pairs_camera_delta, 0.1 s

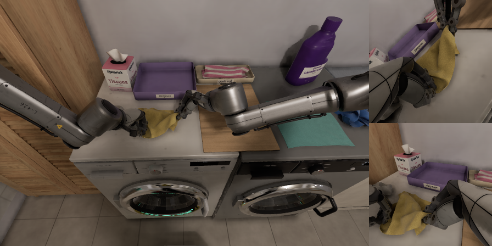R -20 -32 666, -58 60 56, -15 -75 65, 0, tips 17 42 135, 26 53 135, 6 53 136, -11 51 132. L -167 41 674, 0 65 76, -30 72 -62, 0, tips 19 -53 129, 25 -62 133, 6 -60 133, -11 -60 132. Base. Head 0 49. Camera 550, 0 -66 -75

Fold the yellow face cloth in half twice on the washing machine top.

R: position x=+0 y=+0 z=+0 thumb thumb_x=+4 thumb_y=+33 thumb_z=-14 index index_x=-6 index_y=-17 index_z=-8 middle middle_x=-1 middle_y=-10 middle_z=-5 ring ring_x=+0 ring_y=+1 ring_z=+0 | L: position x=-2 y=+5 z=-1 rotation rx=-0.4 ry=-0.2 rz=+0.1 thumb thumb_x=+0 thumb_y=-10 thumb_z=-5 index index_x=-2 index_y=+12 index_z=-4 middle middle_x=+0 middle_y=+3 middle_z=-1 ring ring_x=+0 ring_y=+2 ring_z=+0 | base forward=+0 left=+0 turn_left=+0.0
